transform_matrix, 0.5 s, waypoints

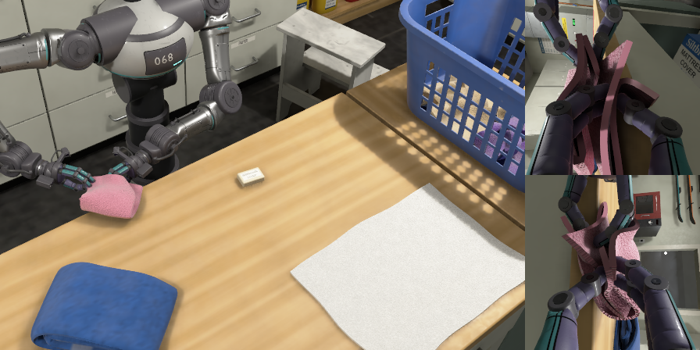R 250 -291 27, 79 60 -14, 11 8 99, 2, tips 0 -8 98, 8 4 99, -8 5 98. L 270 -253 6, 24 -96 -15, -4 15 -99, 2, tips 0 7 94, 8 -6 95, -8 -7 96. Camera 1234 -649 1076, -53 46 -71, 61 79 5
right matrix: -0.604 0.109 0.790 0.250 0.797 0.081 0.598 -0.291 0.001 0.991 -0.135 0.027; gripper: 0.002; thumb: 0.000 -0.008 0.098; index: 0.008 0.004 0.099; middle: -0.008 0.005 0.098
left matrix: -0.970 -0.037 0.239 0.270 -0.241 0.147 -0.959 -0.253 0.000 -0.988 -0.152 0.006; gripper: 0.002; thumb: 0.000 0.007 0.094; index: 0.008 -0.006 0.095; middle: -0.008 -0.007 0.096

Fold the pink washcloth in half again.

right matrix: -0.604 0.109 0.790 0.247 0.797 0.080 0.598 -0.291 0.002 0.991 -0.135 0.043; gripper: 0.000; thumb: 0.000 0.014 0.085; index: 0.008 -0.014 0.089; middle: -0.008 -0.012 0.090
left matrix: -0.970 -0.037 0.238 0.266 -0.241 0.147 -0.959 -0.254 0.000 -0.988 -0.151 0.024; gripper: 0.000; thumb: 0.000 -0.006 0.087; index: 0.008 0.004 0.091; middle: -0.008 0.002 0.091
